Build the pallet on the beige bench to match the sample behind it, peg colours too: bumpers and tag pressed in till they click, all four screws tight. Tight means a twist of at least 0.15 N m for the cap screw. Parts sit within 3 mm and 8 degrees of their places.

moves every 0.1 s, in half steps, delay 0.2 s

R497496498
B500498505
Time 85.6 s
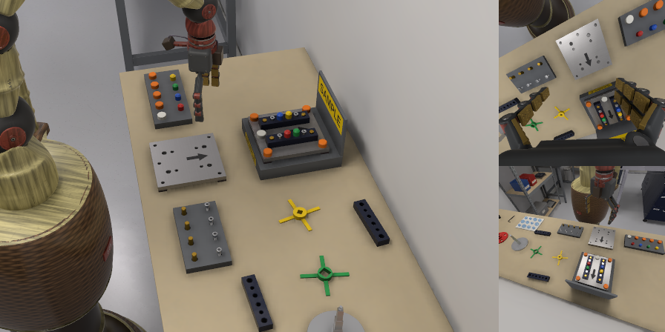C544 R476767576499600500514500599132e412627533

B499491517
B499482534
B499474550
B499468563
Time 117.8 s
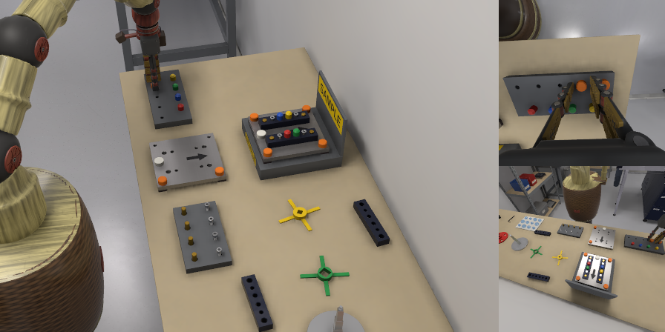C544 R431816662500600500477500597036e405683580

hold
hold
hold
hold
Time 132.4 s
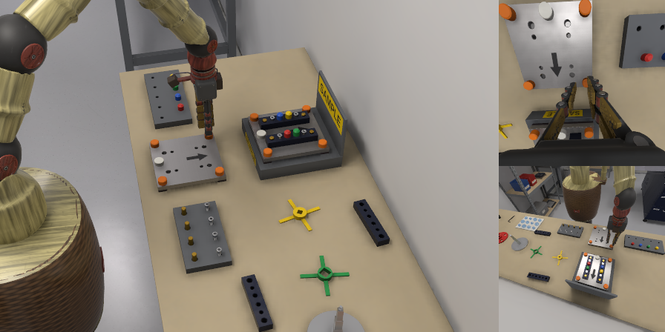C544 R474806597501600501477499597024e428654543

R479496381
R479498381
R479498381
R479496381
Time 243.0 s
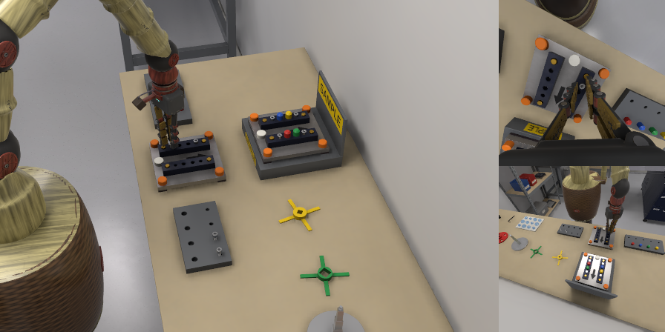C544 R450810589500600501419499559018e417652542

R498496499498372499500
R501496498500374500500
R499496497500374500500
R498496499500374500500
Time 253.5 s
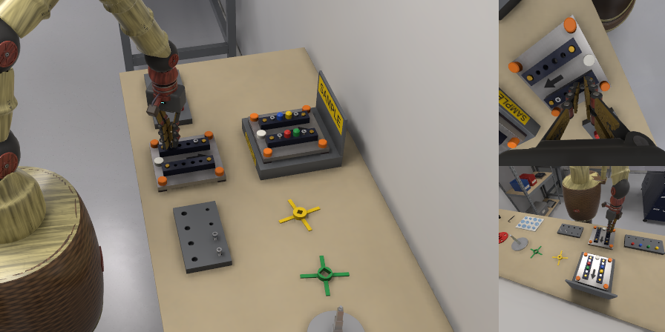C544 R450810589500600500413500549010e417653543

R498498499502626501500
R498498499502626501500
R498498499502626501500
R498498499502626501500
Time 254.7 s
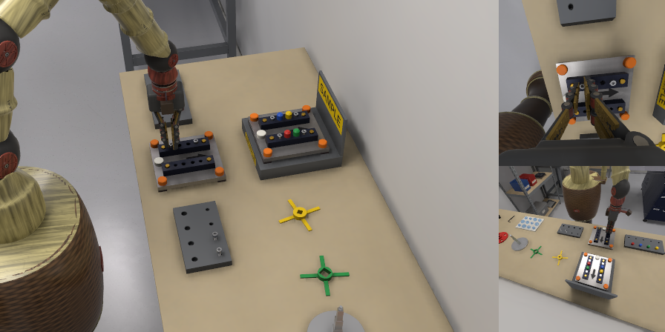C544 R450811589500600500600500495010e417653543

hold
hold
hold
R499498497500500500510
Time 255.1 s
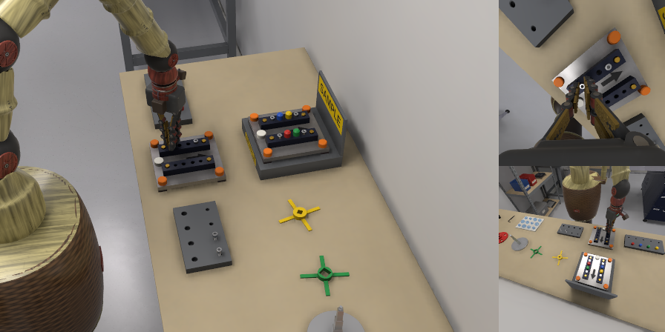C544 R450811589500600500592500462010e417653543

R499498497500500500508
hold
hold
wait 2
R497494498501474498500
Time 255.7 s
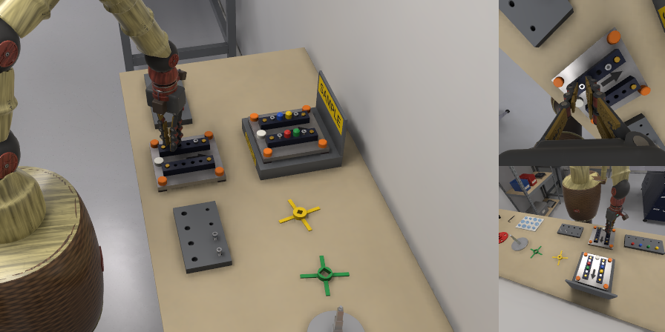C544 R450811589500600500592500462018e417653543

R498494496501426498500
R498492496500388500500
R499494497500376500500
R501496498500374500500
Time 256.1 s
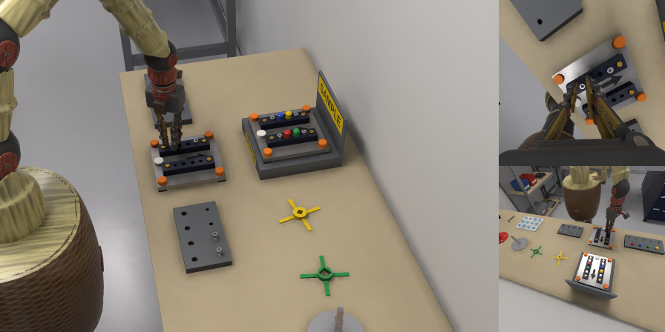C544 R450810589500600500600500494018e416653542

R499498497498374499500
R499496497499374497500
R499496497501374498500
R499496497500372500500
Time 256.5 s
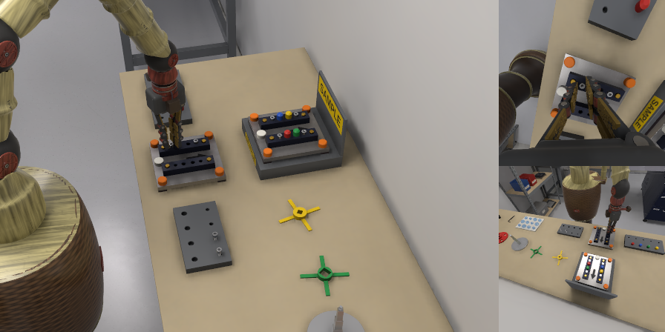C544 R450810589500600500568500574018e416653543

R501496498500372500500
R500496500500374500500
R499496497498374499500
R499496497498374499500
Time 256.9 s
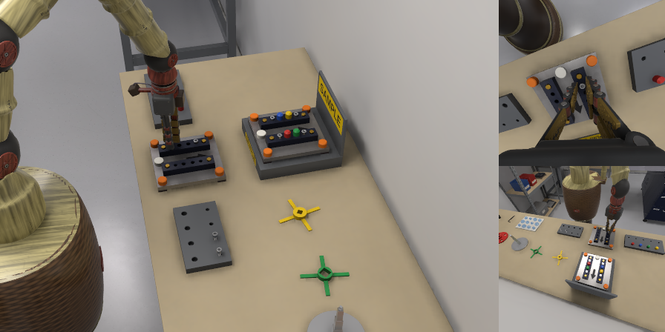C544 R450810589500600500484500599018e417653542

R498496499500374500500
R498496499500374500500
R499498497500374500500
R499498497501374498500
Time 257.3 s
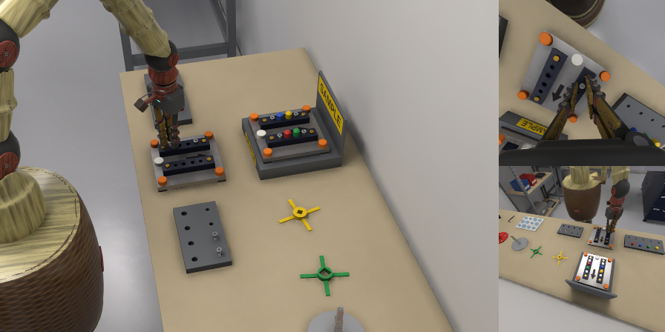C544 R450810589500600500413500550018e417653542

R498496499501374498500
R498496499499372497500
R498496499498372499500
R498496499498374499500
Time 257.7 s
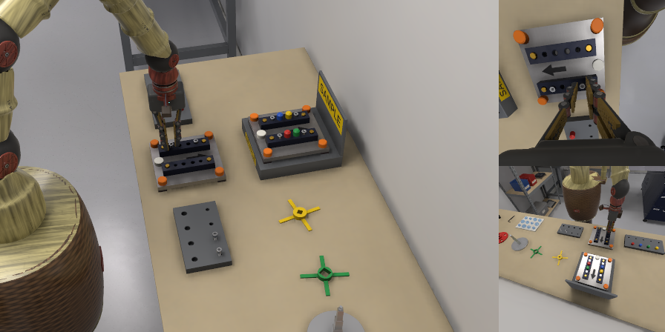C544 R450810589500600500407500463018e417653542

R498496499500374500500
R497496498500374500500
R498498496500374500500
R498498496500374500500
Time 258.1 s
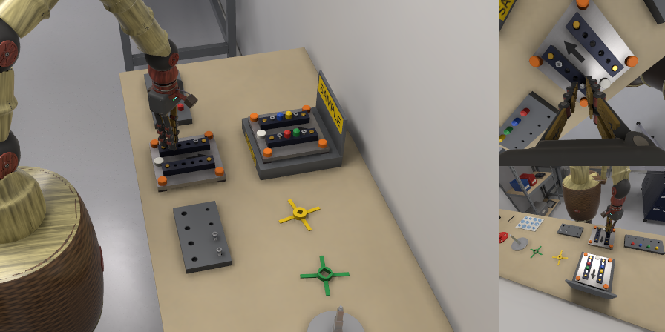C544 R450810590500600500471500404018e417653543

R498498496500374500500
R498498499501400498482
R498498499501448498500
hold
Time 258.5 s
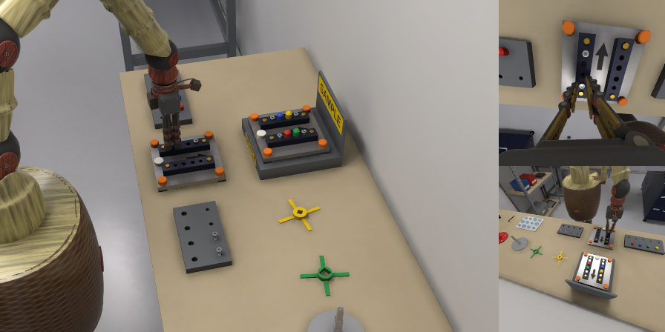C544 R450810589500600499555500417018e417653543

hold
R499496497500500500500
hold
hold
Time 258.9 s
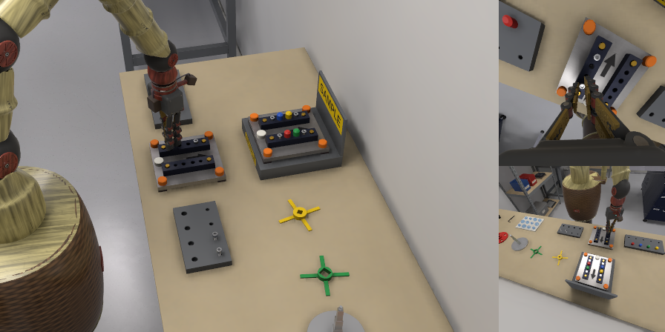C544 R450811589500600500566500425011e417653543

hold
R499496497500526500500
R499496497500574500500
R499496497502612501500
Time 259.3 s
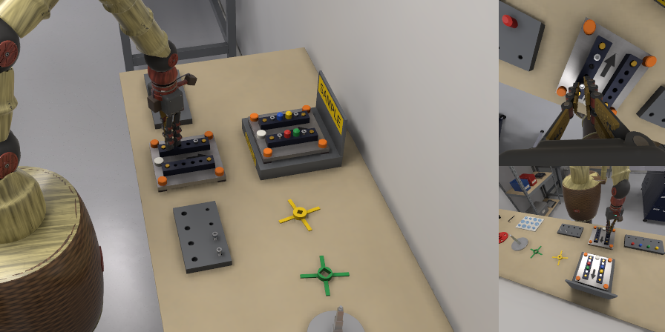C544 R450811589500600500565500424010e417653543

R499496497502624501500
R499496497502626501500
R499496497500626500500
R499496497500628500500
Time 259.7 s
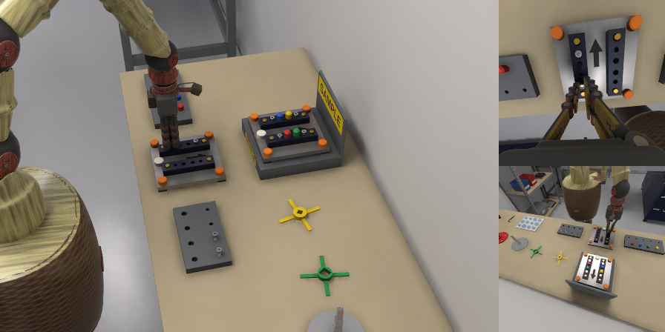C544 R450811589500600500494500400010e417653543

R499496497500626500500
R499496497502626501500
R499496497502626501500
R499496497502628501500
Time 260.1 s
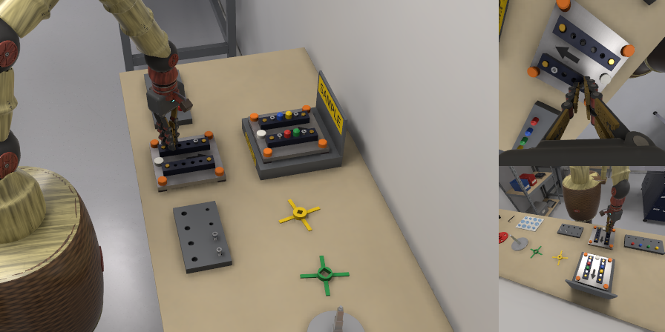C544 R450811589500600500419500442010e417653543

R499496497502626501500
R499496497502626501500
R499496497502626501500
R498496496502628501500
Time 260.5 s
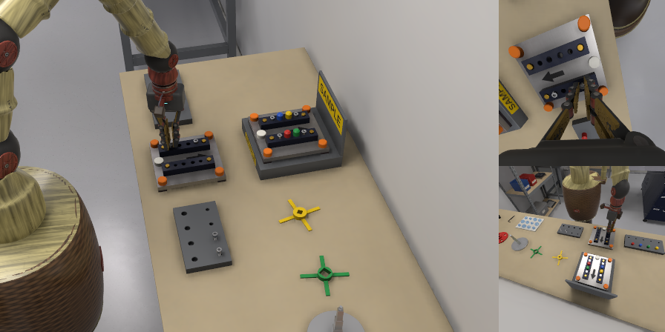C544 R450811589500600500404500527010e417653542

R497496498502628501500
R497496498502626501500
R498496499502626501500
R498496499502626501500
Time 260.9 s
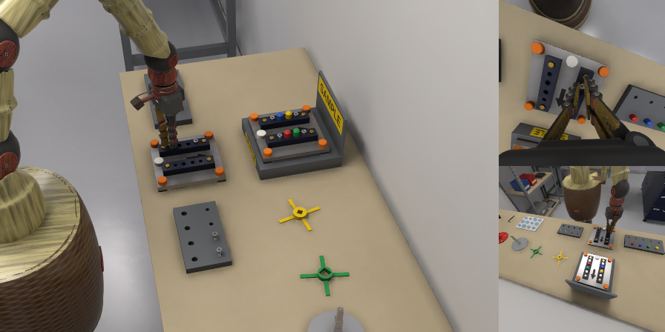C544 R450811589500600500462500593010e417653543

R498496499502626501500
R498496499502626501500
R498496499502626501500
R498496499502626501500
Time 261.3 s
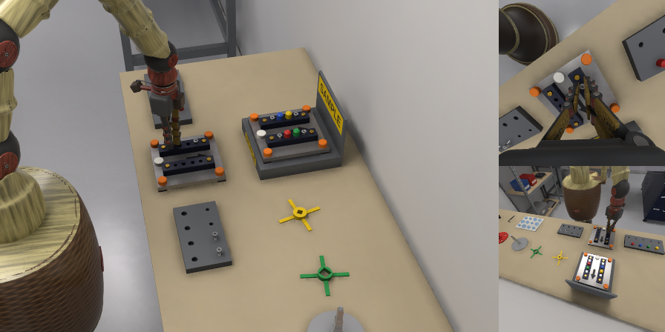C544 R450811589500600500548500588010e417653543

R498496499500626500500
R498496499500628500500
R498496499500628500500
R498496499503600499500
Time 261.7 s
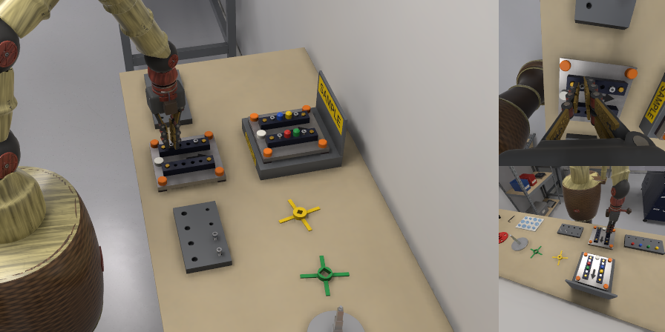C544 R450811589500600499598500517010e417653543

R499496497501552498500
hold
hold
hold
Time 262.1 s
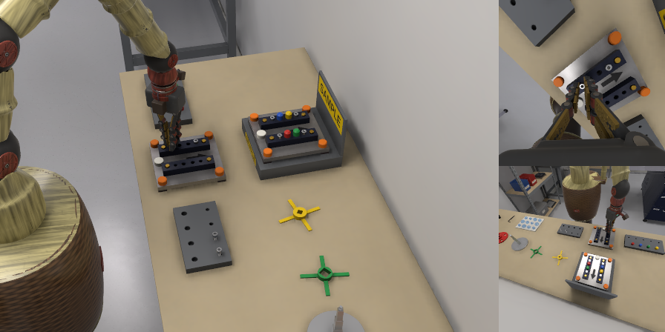C544 R450811589500600500592500461010e417653543

R499496497500500500510
R499496497500500500508
hold
hold
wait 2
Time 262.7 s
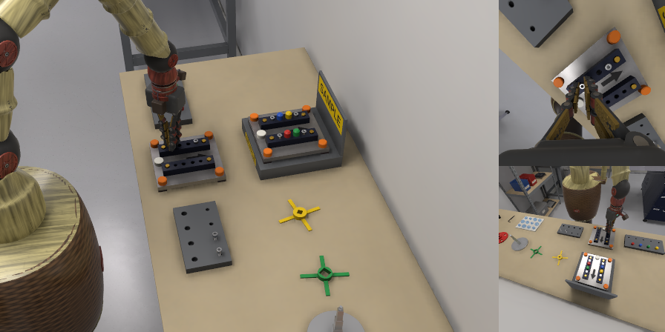C544 R450811589500600500592500461013e417653543

R497496498500472500500
R497494498500426500500
R498494496500392500500
R499496497500378500500
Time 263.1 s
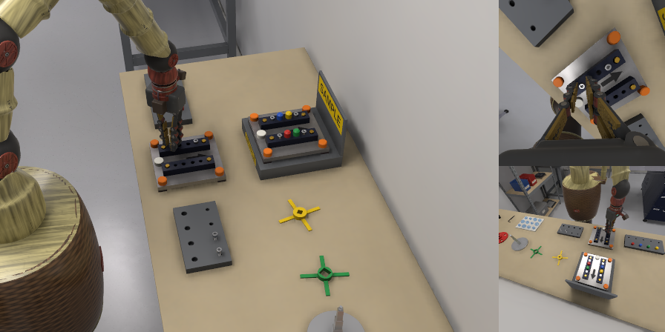C544 R450811589500600500596500474018e416653543

R499496497500376500500
R499496497500376500500
R499496497501376498500
R499496497501376498500
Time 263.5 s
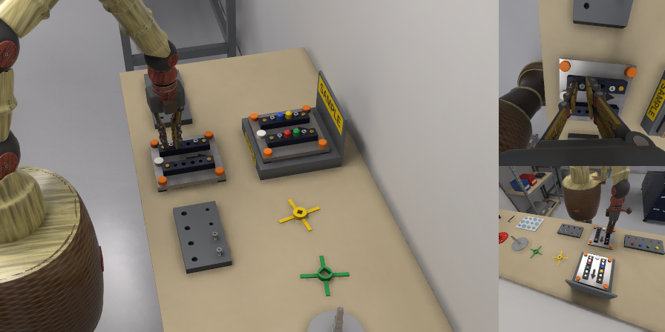C544 R450810589500600500583500555018e417653542

R499496497498376499500
R499496497498376499500
R501498498500374500500
R499496497500376500500
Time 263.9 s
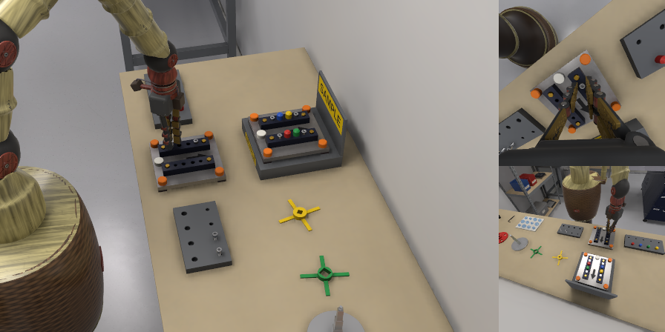C544 R450810589500600500510500599018e416653542

R499496497500376500500
R498496499500376500500
R498498499500376500500
R501498498499376497500
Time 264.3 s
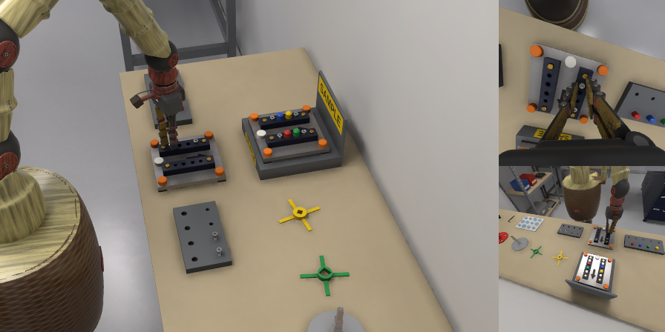C544 R450810589500600500430500571018e417653542

R499498497501402498482
R498498499500448500500
Re509498512
hold
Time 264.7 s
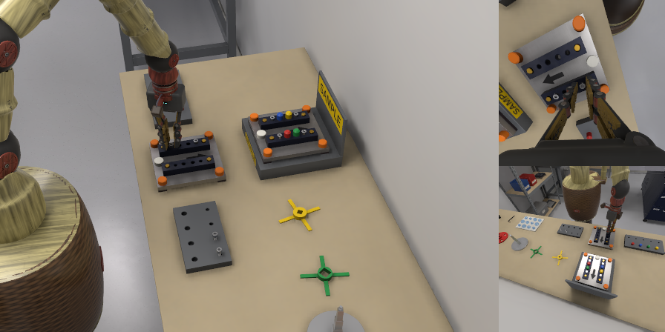C544 R450811589500600500400500504018e417653542

hold
R499496497
hold
hold
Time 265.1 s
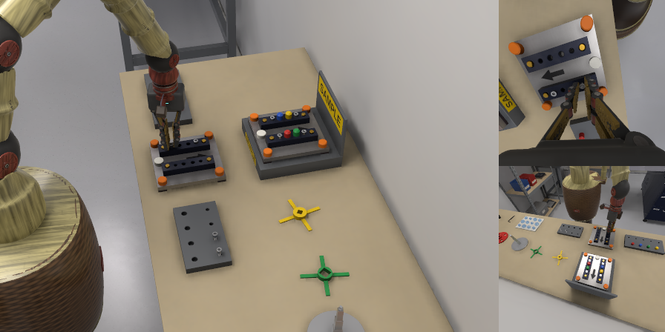C544 R450811589499600500400499501011e417653543

hold
hold
hold
hold
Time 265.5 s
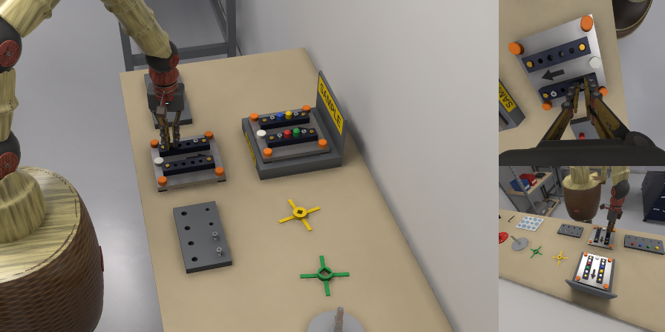C544 R450811589500600500400500502010e417653543

R498494496500548500500
R498494496500598500500
R498494496500622500500
R498494496502624501500
R497494498502624501500
